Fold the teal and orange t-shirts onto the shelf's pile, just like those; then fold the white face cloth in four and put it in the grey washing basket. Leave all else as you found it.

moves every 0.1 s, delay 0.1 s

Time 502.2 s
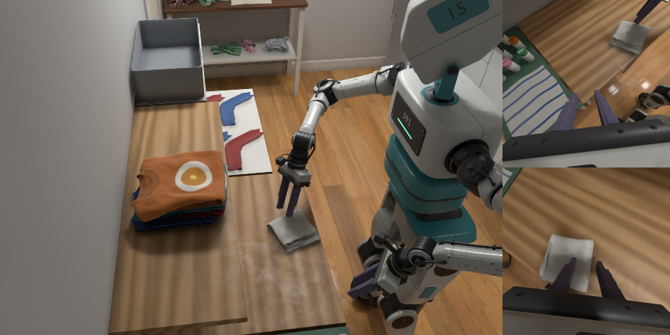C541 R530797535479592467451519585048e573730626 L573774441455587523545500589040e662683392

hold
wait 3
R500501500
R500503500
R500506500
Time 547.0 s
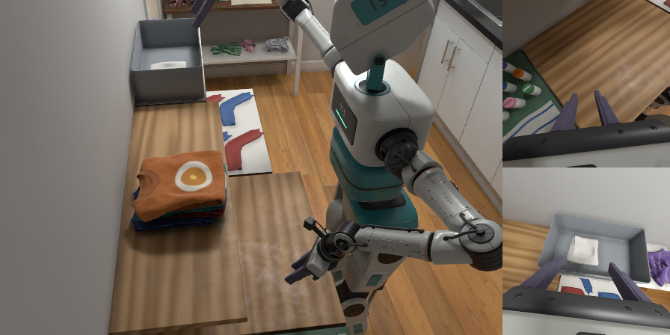C541 R455662636444582493487500599109e543661658 L530774452455587521543500590040e620683405

R528493494500499501500
R528494494500499501506
R527496494499500500500
R523497495499500500500
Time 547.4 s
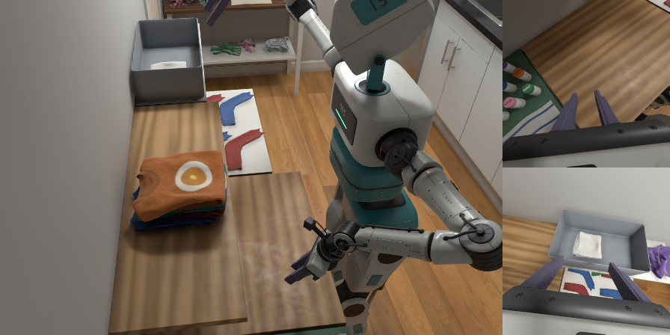C541 R468659633442581492487500599109e548663662 L530774452455587521543500590040e620683405

R516498498
R509499499500500500500
R504500499
hold
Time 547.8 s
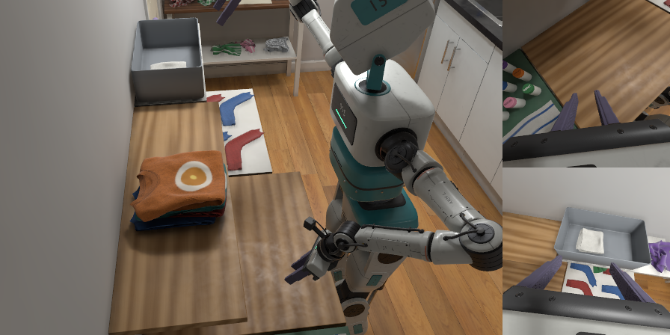C541 R474659632441581492487501599115e550664663 L530774452455587521543500590040e620683405

hold
hold
hold
hold
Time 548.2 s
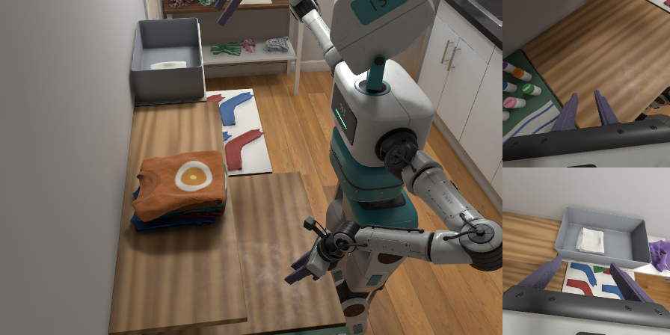C541 R474659632442581492487501599115e550664663 L530774452455587521543500590040e620683405

hold
hold
hold
hold
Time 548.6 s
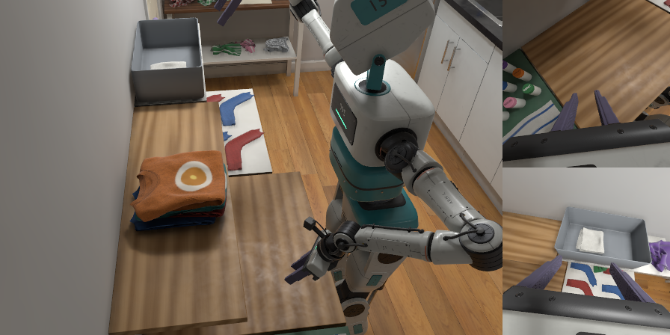C541 R474659632442581492487501599115e550664663 L530774452455587521543500590040e620683405

done
